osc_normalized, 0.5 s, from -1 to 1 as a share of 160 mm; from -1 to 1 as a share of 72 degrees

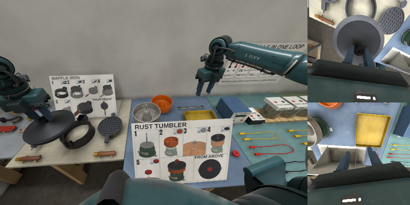R 473 -382 298, 0 0 -100, 9 -100 0, 52. L 497 306 289, 1 0 -100, -1 -100 0, 27. Base. Head -16 41. Camera 111 -23 616, 73 -21 -66, -27 -96 0

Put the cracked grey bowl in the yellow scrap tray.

[0.000, 0.000, 0.000, 0.000, 0.000, 0.000, 0.05, 0.000, 0.000, 0.000, 0.000, 0.000, 0.000, 0.97, -0.123, 0.263, 0.209, 0.000, 0.000]
